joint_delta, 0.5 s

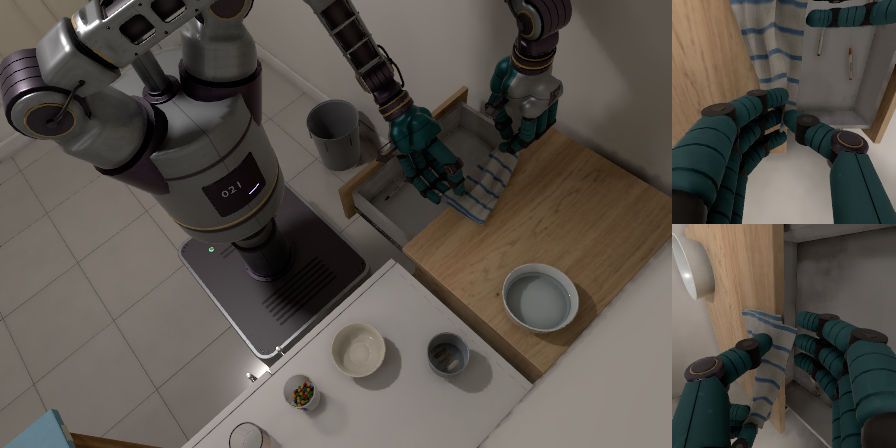R joints -73 87 -7 93 -90 42 -26, 494 424 161, 72 1 -69, -69 1 -72, 34, tips 0 -33 232, 37 30 234, 0 30 234, -37 30 234. L joints 78 51 58 102 104 -60 -167, 534 603 241, 0 0 -100, -100 1 0, 0, tips 0 14 230, 37 -6 233, 0 -14 236, -37 -7 232. Torso joints 181. Camera 924 -135 1220, -46 22 -86, 65 74 -15

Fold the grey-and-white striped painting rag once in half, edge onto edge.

R504501498496500498495501t500500500i500500500m500500500r500500500 L515496497516494512501500t500490496i500502499m500510496r500501499
